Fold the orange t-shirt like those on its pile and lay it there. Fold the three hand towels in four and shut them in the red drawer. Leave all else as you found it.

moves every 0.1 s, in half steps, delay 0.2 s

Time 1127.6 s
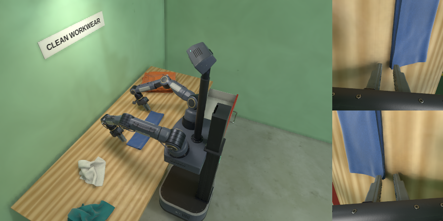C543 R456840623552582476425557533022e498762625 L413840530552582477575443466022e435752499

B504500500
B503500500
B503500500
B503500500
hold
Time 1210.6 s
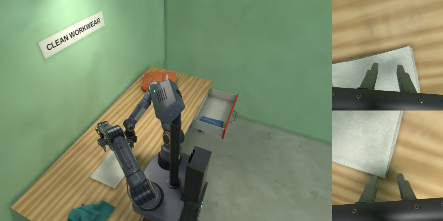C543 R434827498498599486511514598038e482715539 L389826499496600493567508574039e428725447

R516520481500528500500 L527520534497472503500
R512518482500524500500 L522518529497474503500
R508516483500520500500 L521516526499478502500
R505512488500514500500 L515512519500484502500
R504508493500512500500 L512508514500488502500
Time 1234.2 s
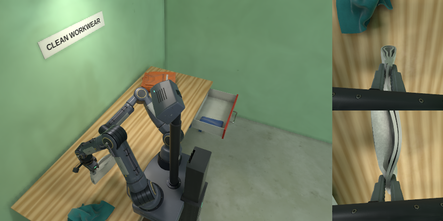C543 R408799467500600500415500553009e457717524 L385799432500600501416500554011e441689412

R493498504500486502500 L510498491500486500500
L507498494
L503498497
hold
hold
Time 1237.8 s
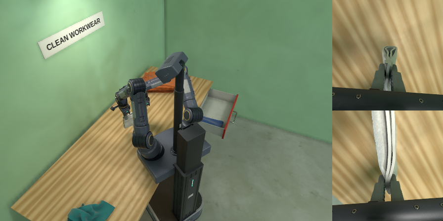C543 R457799581500600500447500585009e526719596 L421799559500600500447500585011e456687508

B532438410
R501498496 B533437410
B532439412
B532438411
B531439413
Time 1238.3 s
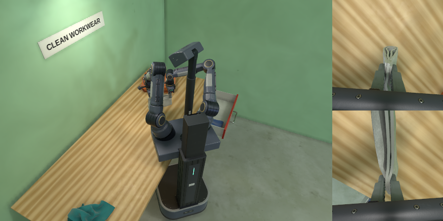C543 R510799623500600500476500597009e580719616 L468799614500600500476500597011e485687554

L501498498 B531442417
L500498498502504500500 B529444420
B528447423
B526450429
B525453432
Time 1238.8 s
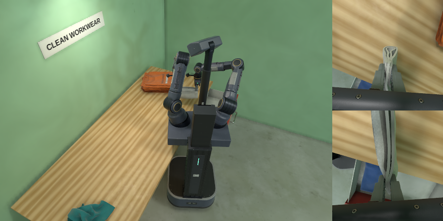C543 R570799646500600500506500600009e635719618 L527799650501600500507500600011e526687588

L500500498500500500500 B524457437
B523460441
B520465449
B517468454
L495496497 B515473460
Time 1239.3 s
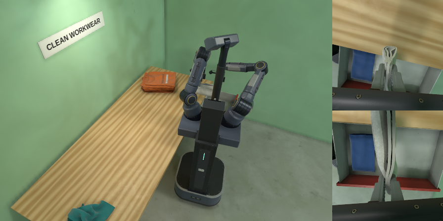C543 R618799651500600500529500596009e676719609 L577799664500600500529500596011e563687605

B513478467
B511483474
B508487481
L498500499 B505492488
hold
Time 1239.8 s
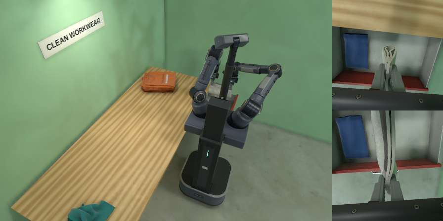C543 R644799649500600500540500591009e698719599 L605798667500600500541500591011e586687611

hold
hold
hold
hold
hold
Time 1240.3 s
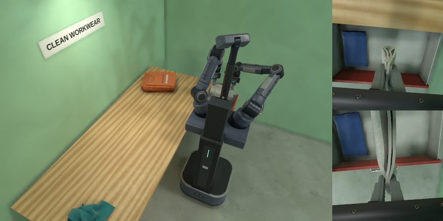C543 R646799649500600500542500591009e702719597 L608799667501600500542500591011e589687611

hold
hold
hold
hold
hold
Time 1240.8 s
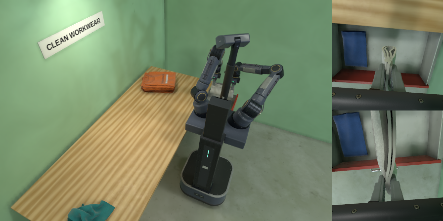C543 R646799649500600500542500591009e702719597 L608799667501600500542500591011e589687611

hold
R503502512 L503502512
R509506527 L507506527
R513512544 L511512543
R515516552 L515516552
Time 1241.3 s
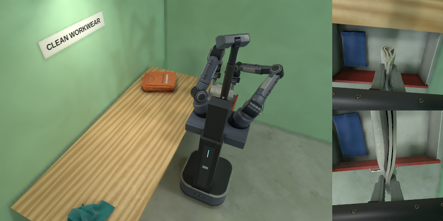C543 R647799650500600500542500591009e701720598 L608799669500600500542500591011e590688612

R517520558 L519520557
R519522559 L519522557
R521526557e490540532 L520526555
R522532554e493544529 L522528554
R525538556 L525534556502502500500
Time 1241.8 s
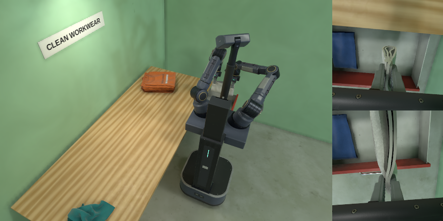C543 R651804665500600500542500591009e699726604 L613804683500600499542500591011e596695622

R528540559 L527540557504502499500
R526544560504502499500 L528546559
R525548558 L525548558504500499500
R524552552503502497500 L524552552
R522554544503500497500 L522554546503502497500
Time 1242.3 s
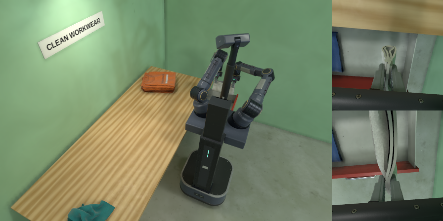C543 R658815680500600501542499591009e695737612 L620814698500600501542499591011e603708634

R515556535 L515554535503502497500
R513558526504502499500e488550518 L511556526
R507560513506502499500e497544511 L506560515506500499500
R503564505510502498500e503538505 L504564507510502498500
R500568502511502495500 L500566502511502495500
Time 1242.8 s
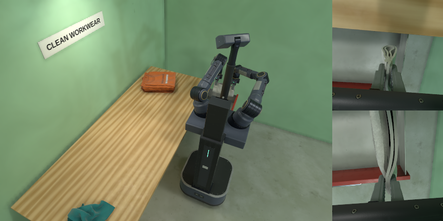C543 R662830690501600502542497591009e690749618 L624829708502600502542497591011e606722644

R500570502511500495500 L500570500511502495500
R500570502511500495500 L500572502511500495500
R500570500513500495500 L502570501513500495500
R499568494518502491500 L499566496518500491500
R495566487522502488500e502520500 L495566487524502488500
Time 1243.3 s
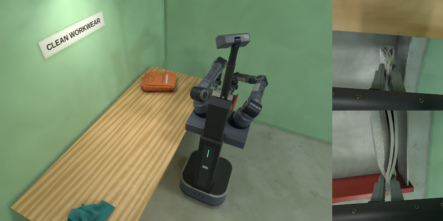C543 R663848691505599511541488590009e690757619 L625848709505599511542488590011e608732648

R490560476526500487500 L488562476526502487500
R486556469526500489500 L484558469526500487500
R484550463524500490500 L480552464524500490500
R481552459520500491500 L479550460520500491500
R481550457516500492500e487520507 L481546459518500491500
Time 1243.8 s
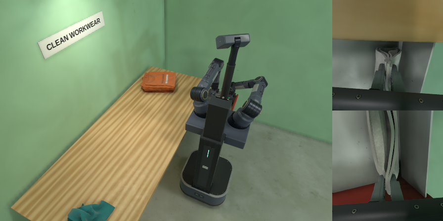C543 R661864686514595530540467586009e690760620 L622864704514595529540468586011e604737654

R481546457515500494500 L479544460515500492500
R484540461511500495500 L482540461511500495500
R485534467509500496500 L485534467509500496500
R489526474 L489526472
R491518480503500497500 L490520478
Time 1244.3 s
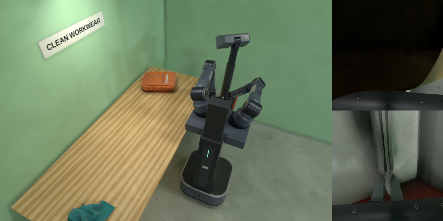C543 R656876676519589541537455581009e687764621 L618876694519589541538455581011e591746663

R497508488 L495510489502500500500
R499504494502500500500
hold
hold
hold
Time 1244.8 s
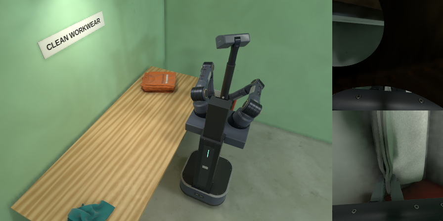C543 R655880673520588543537453580009e686768621 L616879691520588543538453580011e588751665

R502498501500500500514 L500500500500498500514
R503496505500500500517 L500498502500498500515
R506494507 L503496505
R503494505500500500523 L501494506500500500521
R500494498 L500494498
R495494489500500500508 L495494489
R491494480 L491494480
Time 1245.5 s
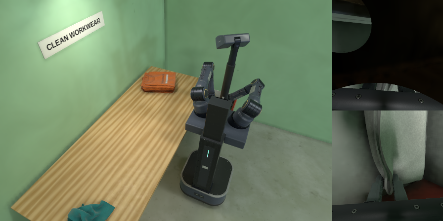C543 R655879674519588542537453580025e687767621 L617879692520588543537453580032e588750665

R489494472 L487494472
R486492469 L486494469
R485488467 L486490469500500500505
R486480469 L486482470
R489472472 L489472472498500500500
